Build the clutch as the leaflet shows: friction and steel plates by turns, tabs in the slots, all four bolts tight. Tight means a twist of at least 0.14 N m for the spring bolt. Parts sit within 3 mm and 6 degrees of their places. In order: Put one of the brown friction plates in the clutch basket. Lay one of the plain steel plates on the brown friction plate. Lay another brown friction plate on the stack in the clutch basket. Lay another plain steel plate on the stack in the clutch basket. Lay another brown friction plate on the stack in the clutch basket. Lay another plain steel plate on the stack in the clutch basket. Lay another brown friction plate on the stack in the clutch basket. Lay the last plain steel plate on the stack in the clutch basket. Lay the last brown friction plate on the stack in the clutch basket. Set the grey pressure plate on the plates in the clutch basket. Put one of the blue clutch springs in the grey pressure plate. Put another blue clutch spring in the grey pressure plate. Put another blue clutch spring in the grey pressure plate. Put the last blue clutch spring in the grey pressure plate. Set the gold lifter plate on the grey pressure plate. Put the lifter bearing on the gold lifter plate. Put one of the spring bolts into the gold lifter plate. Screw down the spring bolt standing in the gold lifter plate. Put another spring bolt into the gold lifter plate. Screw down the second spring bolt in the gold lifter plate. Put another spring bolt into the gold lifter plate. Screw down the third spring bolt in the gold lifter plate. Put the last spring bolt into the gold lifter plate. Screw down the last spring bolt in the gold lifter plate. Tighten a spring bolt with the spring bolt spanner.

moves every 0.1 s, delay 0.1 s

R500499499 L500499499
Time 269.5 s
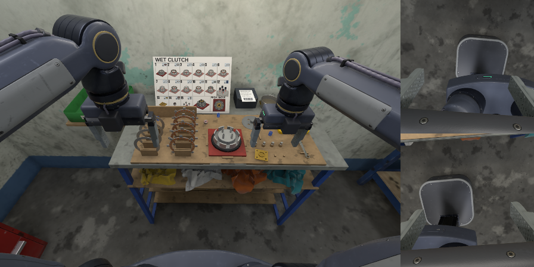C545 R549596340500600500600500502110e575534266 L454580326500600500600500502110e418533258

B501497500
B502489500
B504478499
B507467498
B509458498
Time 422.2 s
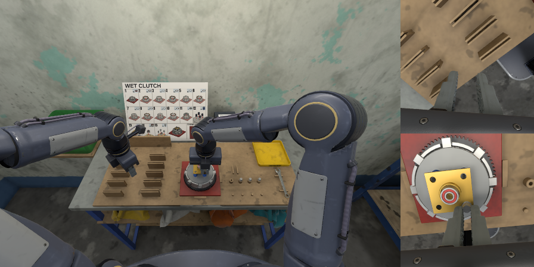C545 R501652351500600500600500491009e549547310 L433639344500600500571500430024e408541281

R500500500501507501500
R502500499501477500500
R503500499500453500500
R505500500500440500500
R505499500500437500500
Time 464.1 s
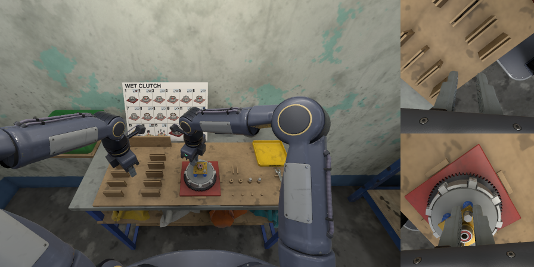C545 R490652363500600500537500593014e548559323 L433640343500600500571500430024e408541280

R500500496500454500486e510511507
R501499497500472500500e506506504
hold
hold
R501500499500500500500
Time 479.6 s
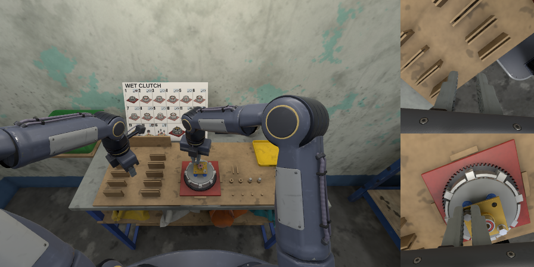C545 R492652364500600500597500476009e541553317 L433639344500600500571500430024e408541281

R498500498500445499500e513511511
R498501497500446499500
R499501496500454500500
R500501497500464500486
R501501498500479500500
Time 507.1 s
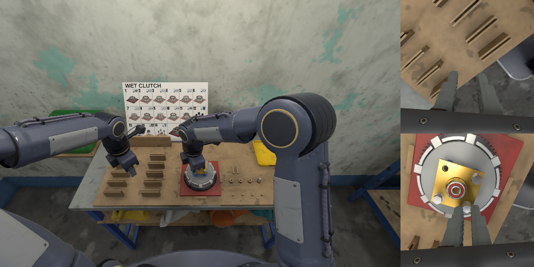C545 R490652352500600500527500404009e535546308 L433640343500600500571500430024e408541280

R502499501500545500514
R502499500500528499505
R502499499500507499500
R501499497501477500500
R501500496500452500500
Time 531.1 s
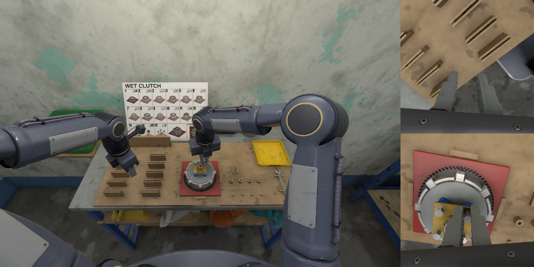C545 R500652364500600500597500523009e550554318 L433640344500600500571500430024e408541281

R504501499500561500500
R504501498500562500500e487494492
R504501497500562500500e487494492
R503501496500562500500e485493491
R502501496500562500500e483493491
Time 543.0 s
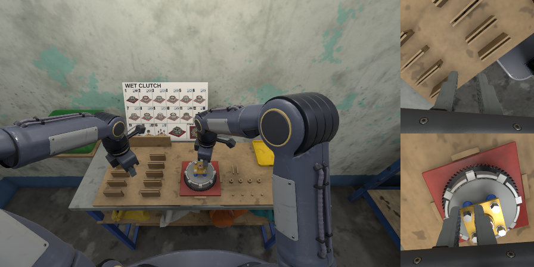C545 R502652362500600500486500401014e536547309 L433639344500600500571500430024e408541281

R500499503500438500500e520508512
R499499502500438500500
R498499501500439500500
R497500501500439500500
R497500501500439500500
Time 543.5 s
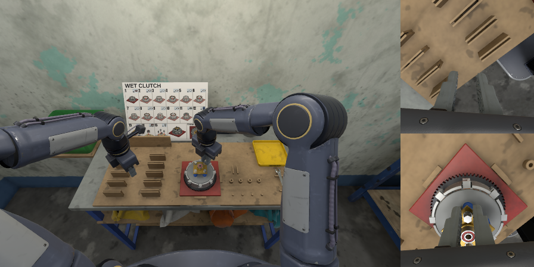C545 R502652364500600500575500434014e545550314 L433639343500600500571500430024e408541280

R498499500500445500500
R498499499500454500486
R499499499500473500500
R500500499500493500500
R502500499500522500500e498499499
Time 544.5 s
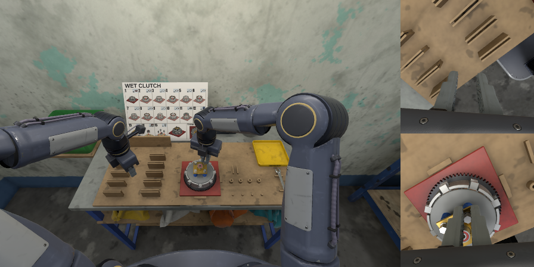C545 R501652364500600500592500461009e545551315 L433639343500600500571500430024e408541280

R502500495500562500500e486493491
R501500495500560500500
R500500495500554500500
R499500496500544500514
R499500497500527500505
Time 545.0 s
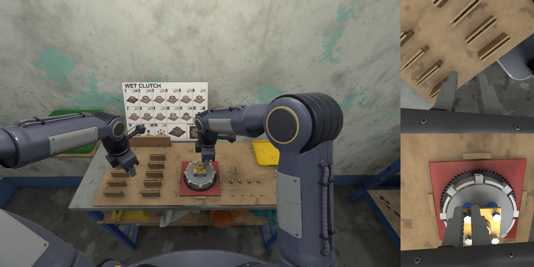C545 R503652363500600500506500400009e537547310 L433639344500600500571500430024e408541281

R500499499500508500500
R500499501501477500500
R501499502501452500500
R501500502500441500500
R500500503500439500500e520509513
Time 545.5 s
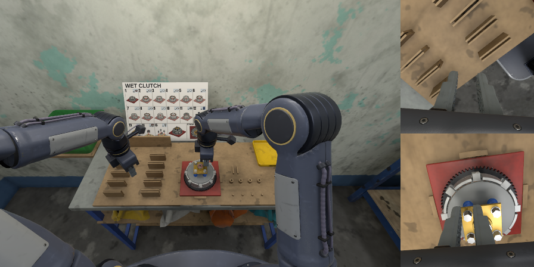C545 R502652362500600500497501400014e538547310 L433639344500600500571500430024e408541280

R499499503500437500500
R498499502500438500500
R497499501500438500500
R497500500500440500500
R498499500500445500500
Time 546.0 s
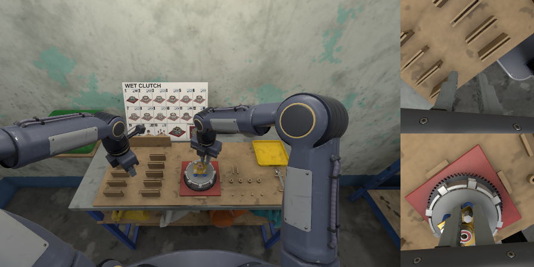C545 R501652364500600500593500462014e547551315 L433639343500600500571500430024e408541280

R498499499500455500486
R499499499500472500500
hold
hold
hold
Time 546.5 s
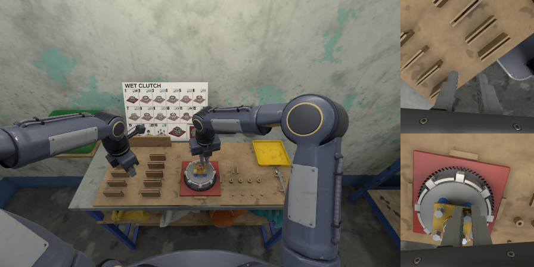C545 R500652364500600500596500526009e550554318 L433639343500600500571500430024e408541280

hold
hold
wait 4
R503500499500524500500
R504500499500549500500e492494495
R505500498500561500500e489493493
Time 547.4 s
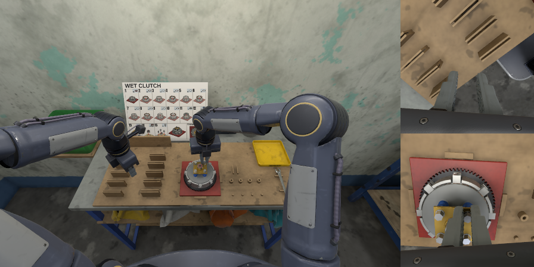C545 R501652364499600500600501504009e550553317 L433639343500600500571500430024e408541280

R505500497500562500500e487492492
R504500496500561500500e485492491
R504500496500561500500e484493491
R503500495500562500500e483493491
R502500495500561500500e483494491
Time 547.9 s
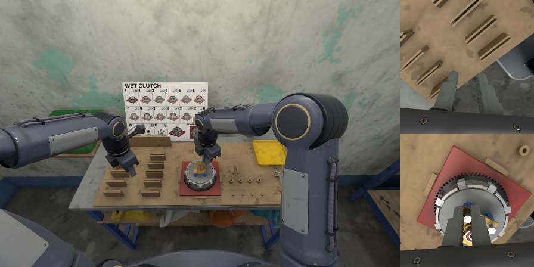C545 R502652363499600500548501412009e543549313 L433639343500600500571500430024e408541281

R501500495500554500500
R501500496500545500514
R501500497500527500505
R501500498500507500500
R501500500500478500500
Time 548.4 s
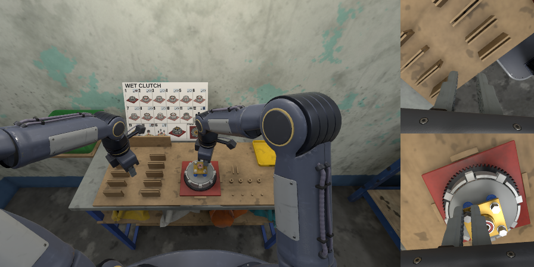C545 R503652362500600501475500403009e536546308 L433639344500600500571500430024e408541281

R500499502500453500500
R501499504500439500500
R500499503500438499500
R499499502500439500500
R497499502500439500500e517510512
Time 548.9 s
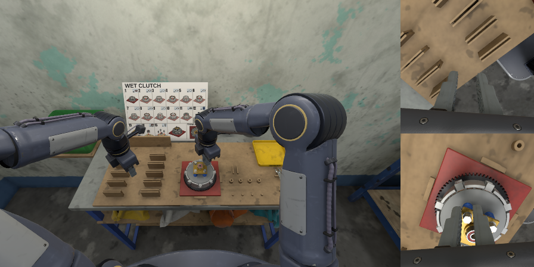C545 R502652363500600500559500419014e542548312 L433639343500600500571500430024e408541280

R498500501500439500500
R497500501500439500500
R497499500501446500500
R497499499501454500486
R499499498500472500500
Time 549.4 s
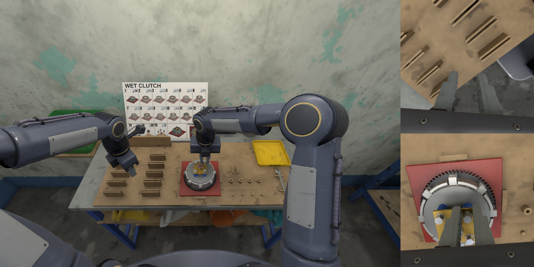C545 R501652364500600500600500501014e549553317 L433639343500600500571500430024e408541280

R501499499500493500500
R502499499500522500500
R504500499500547500500
R505500499500560500500e489493493
R505500498500563500500
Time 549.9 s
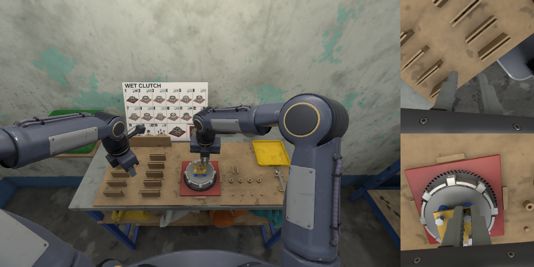C545 R501652364500600500599500483009e548552316 L433639343500600500571500430024e408541280

R505499497500562500500
R504499496500561500500
R503499496500561500500
R503499495500561500500
R502499495500556500500
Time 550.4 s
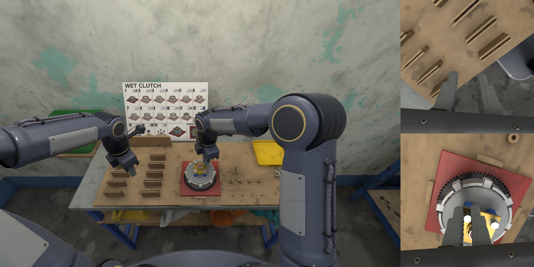C545 R502652363500600500528500404009e541548311 L433639343500600500571500430024e408541280

R501499496500546500515e488497494
R501499497500528500505
R501499498500507500500
R502499500500477499500
R501499502500452499500
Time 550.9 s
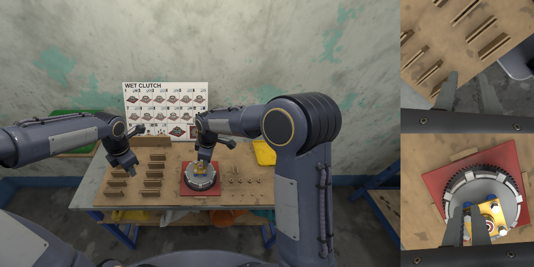C545 R503652362500600500478500402013e536546308 L433639343500600500571500430024e408541280

R501499503500441500500
R500500503500438500500
R499500503500438500500
R497499502500438500500e517510513
R497499501500439500500
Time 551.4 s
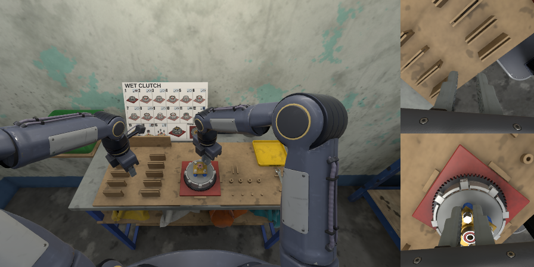C545 R502652364500600500575500434014e543549313 L433639343500600500571500430024e408541280

R497499500500439500500
R498500499500445500500
R498499499500455500486
R499500499500473500500
R500500499500489500500
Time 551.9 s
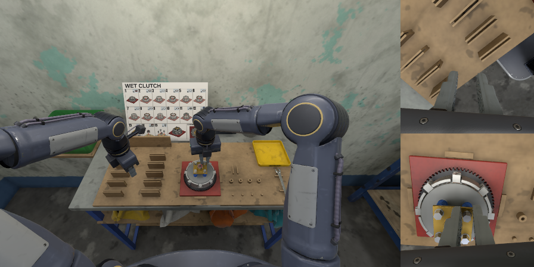C545 R501652364500600500597500523014e550554318 L433640343500600500571500430024e408541280

hold
R500499499
hold
hold
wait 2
R503499499501524500500
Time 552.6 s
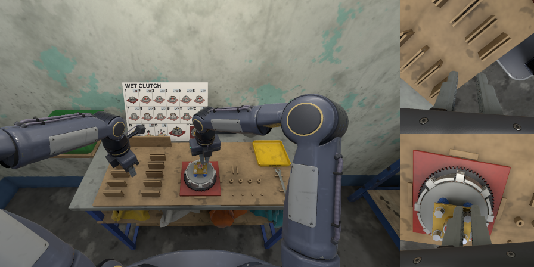C545 R500652364500600500597500526009e551554318 L433640343500600500571500430024e408541281

R504499499501549500500
R505499498500561500500e488493492
R505499498500563500500e488493492
R504499497500563500500
R504499496500561500500
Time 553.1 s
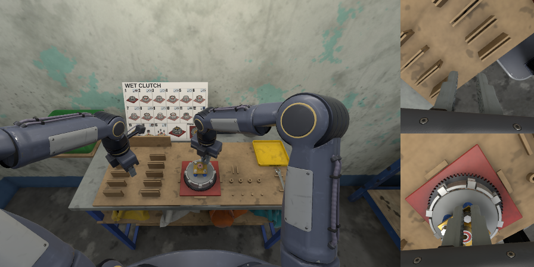C545 R502652364500600500581500442009e546551315 L433639343500600500571500430024e408541280

R503499496500562500500
R502499495500561500500
R502499495500555500500
R501499496500546500514
R501499497500527500505
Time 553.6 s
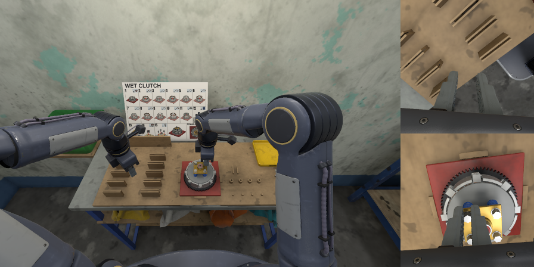C545 R503652362500600500489500401009e538547309 L433639343500600500571500430024e408541280

R501499498500507500500
R501499500500477500500e510503506
R501499502500452500500
R501499503500440500500
R500499503500439500500
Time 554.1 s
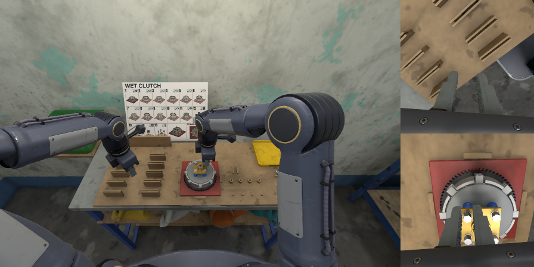C545 R503652363500600500507500400014e539547310 L433639344500600500571500430024e408541280

R498499503500437500500
R498500502500438500500
R497500501500438500500e516511512
R497499500500439500500
R498499500501446500500
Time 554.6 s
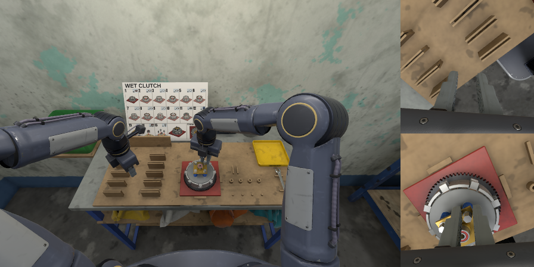C545 R501652364500600500596500472014e547552316 L433639343500600500571500430024e408541280

R498499499501454500486
R499500498500472500500
R500500498500493500500
R501499499500523500500
R503499499500547500500
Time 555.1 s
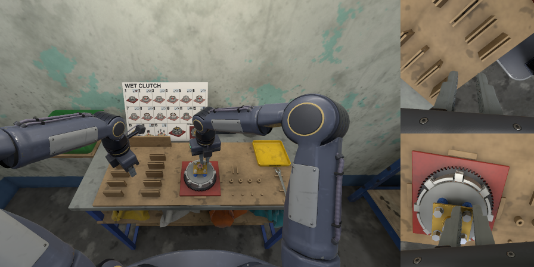C545 R500652364500600500597500525014e551554318 L433639343500600500571500430024e408541280

R505499499500559500500
R505499498500561500500e489493493
R505499497500561500500
R504499497500562500500
R503499496500562500500
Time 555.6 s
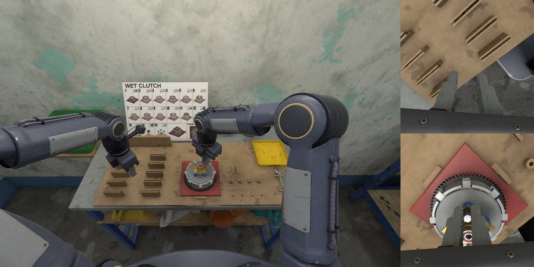C545 R502652364500600500567500425009e545550314 L433639343500600500571500430024e408541280

R503499496500561500500
R502499496500554500500
R502499496500546500515
R501499497500527499505
R502499498500507499500
